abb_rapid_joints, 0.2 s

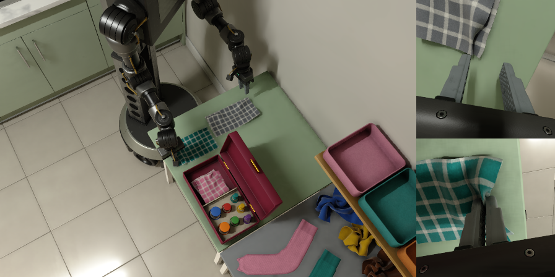R joints -5 -9 31 98 21 -89 -22, 319 -381 28, 5 8 -100, -51 -85 -9, 4. L joints 6 2 -26 88 -21 -74 -74, 457 67 62, 26 -16 -95, -81 49 -31, 36. Torso joints 945. Base. Camera 714 -936 1753, -16 37 -91, 89 46 3
T_ROB_R: MoveAbsJ [-4.8,-9.3,31.3,98.1,21.1,-89.2,-22.2], vmax, fine, tool0;
T_ROB_R: g_MoveTo 4.0;
T_ROB_L: MoveAbsJ [6.2,1.6,-26.0,88.2,-21.2,-74.0,-73.6], vmax, fine, tool0;
T_ROB_L: g_MoveTo 36.4;
Set_torso [944.9];
Set_base [0.0,0.0,0.0];

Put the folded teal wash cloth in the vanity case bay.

T_ROB_R: MoveAbsJ [-6.2,-7.7,27.9,99.9,22.0,-90.6,-19.8], vmax, fine, tool0;
T_ROB_R: g_MoveTo 2.1;
